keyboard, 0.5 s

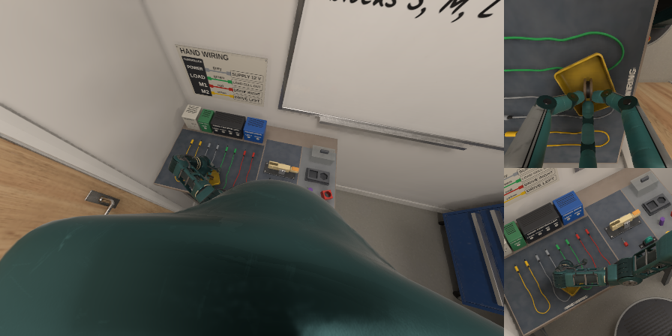R -241 833 343, 0 100 0, -70 0 -72, 9, tips 0 -15 152, 13 8 152, -7 4 150. Camera 883, 0 91 42, 100 0 0

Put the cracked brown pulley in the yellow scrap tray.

> z4 thumb 0 -8 2 index 6 7 3 middle -4 2 1
